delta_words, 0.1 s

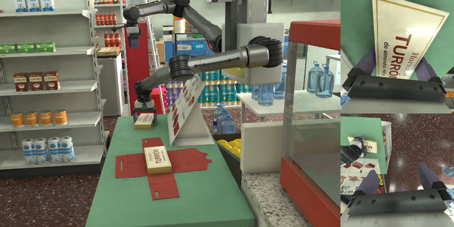R -215 170 1883, 0 100 0, -27 0 96, 94. L -150 533 1635, 0 100 0, -100 0 9, 94. Base. Camera 1412, -1 29 96, 100 4 0

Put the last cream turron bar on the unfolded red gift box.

R right 0 L up 1 close 20
